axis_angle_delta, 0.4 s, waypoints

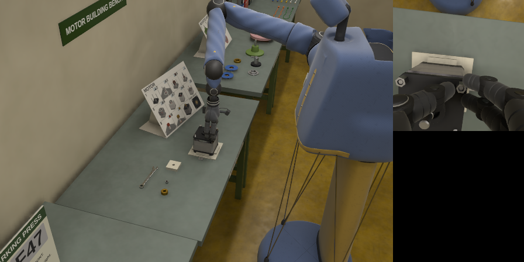R 575 -28 132, 1 1 -100, 14 99 1, 9, tips 0 -16 177, 15 15 178, -15 15 178. Base. Camera 417 1676 1319, 11 -82 -56, -99 -14 0

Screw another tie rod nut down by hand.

position: 0.2 0.1 0.0; rotation: -0.01 -0.01 1.00 44.4; gripper: 0.9; thumb: 0.0 0.0 0.0; index: 0.0 0.0 0.0; middle: 0.0 0.0 0.1
base: 0.0 0.0 0.0
